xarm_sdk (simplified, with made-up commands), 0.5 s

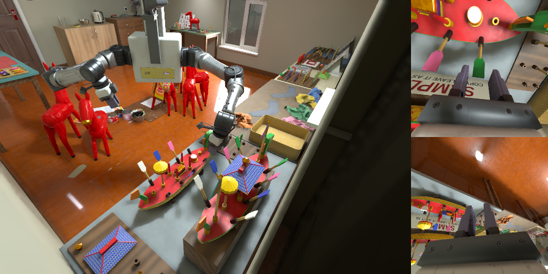R 473 -158 1080, -13 24 -96, -99 -14 10, 20. L 646 325 936, -12 -14 -98, -77 63 0, 41. Base. Camera 1337 208 1552, -78 8 -62, 6 100 4
right.set_servo_cartesian([473.3, -157.5, 1079.8, 174.2, 14.9, -83.4])
right.set_gripper_position(178)
left.set_servo_cartesian([645.7, 324.7, 936.0, 179.8, -10.4, -129.2])
left.set_gripper_position(373)
base.move(0.0, 0.0, 0.0)

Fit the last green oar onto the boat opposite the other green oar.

right.set_servo_cartesian([473.0, -157.4, 1079.5, 174.2, 14.9, -83.4])
right.set_gripper_position(183)
left.set_servo_cartesian([588.1, 387.9, 946.5, 179.9, -10.3, -129.7])
